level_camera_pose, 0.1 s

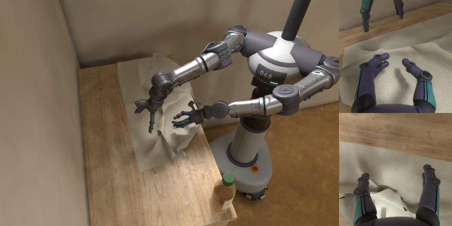R -88 843 633, -40 89 -21, -50 -2 87, 83, tips 0 -50 96, 8 49 97, -8 50 97. L 27 866 650, -92 39 0, 10 22 97, 21, tips 0 16 96, 8 -15 97, -8 -16 97. Camera 1790, 0 78 62, 100 0 0
R478711408460589479450498587083t500500500i500500500m500500500 L507717413408539500510522597021t500500500i500500500m500500500

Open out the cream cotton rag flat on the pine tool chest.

R477714409460589476445497583083t500501501i500499500m500499500 L505716412407538500509523597021
